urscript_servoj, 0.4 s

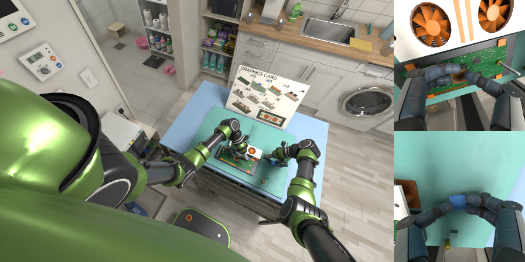R joints 6 26 54 38 -91 71, 596 -202 23, 0 0 -100, 17 -99 0, 19, tips 0 -19 129, 12 18 131, -12 18 131. L joints -15 19 64 49 -89 82, 529 -8 40, -5 -15 -99, -32 -93 16, 13, tips 0 17 129, 12 -7 130, -12 -20 131. Torso joints 785. Base. Camera 97 31 917, 47 24 -85, 46 -89 0
servoj([0.0974, 0.4496, 0.9402, 0.6716, -1.5961, 1.2467]) # right
rq_move(216) # right
set_thumb([0.000, -0.019, 0.129]) # right
set_index([0.012, 0.018, 0.131]) # right
set_middle([-0.012, 0.018, 0.131]) # right
servoj([-0.2626, 0.3400, 1.1181, 0.8526, -1.5470, 1.4366]) # left
rq_move(228) # left
set_thumb([0.000, 0.017, 0.129]) # left
set_index([0.012, -0.007, 0.130]) # left
set_middle([-0.012, -0.020, 0.131]) # left
set_torso([0.785])
set_base([0.000, 0.000, 0.0000])

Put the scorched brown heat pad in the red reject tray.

servoj([0.0978, 0.4449, 0.9602, 0.6719, -1.6092, 1.2572]) # right
rq_move(247) # right
set_thumb([0.000, -0.014, 0.127]) # right
set_index([0.012, 0.013, 0.129]) # right
set_middle([-0.012, 0.014, 0.129]) # right
servoj([-0.2629, 0.3377, 1.1327, 0.8526, -1.5554, 1.4466]) # left
rq_move(233) # left
set_thumb([0.000, 0.015, 0.128]) # left
set_middle([-0.012, -0.017, 0.129]) # left
set_base([0.000, 0.000, 0.0005])
